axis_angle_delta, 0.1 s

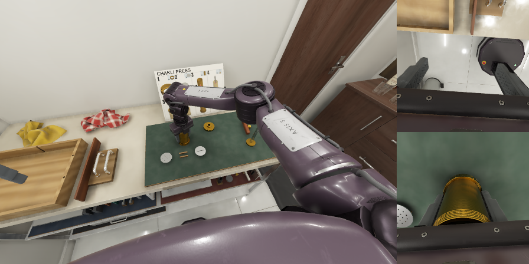R 571 -23 50, 0 0 -100, 43 -90 0, 58. L 340 472 292, 0 0 -100, 0 -100 0, 110. Base. Head -12 51. Camera 126 -13 634, 62 -13 -78, -21 -98 0

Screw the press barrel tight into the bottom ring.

right position: -0.1 -0.1 -1.0; rotation: -0.01 0.01 -1.00 5.5; gripper: 4.8
left position: 0.1 0.0 0.0
base: 0.0 0.0 0.0
head: 0.2 0.0
